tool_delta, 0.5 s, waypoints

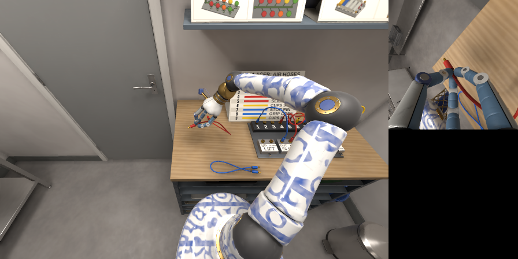R 21 549 502, -54 83 -10, 81 55 20, 5, tips 0 -9 146, 9 5 147, -10 6 148. Base. Head 0 50. Camera 736, 0 77 64, 100 0 0

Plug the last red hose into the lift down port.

R463497428494474457496t500499500i498498499m503498498
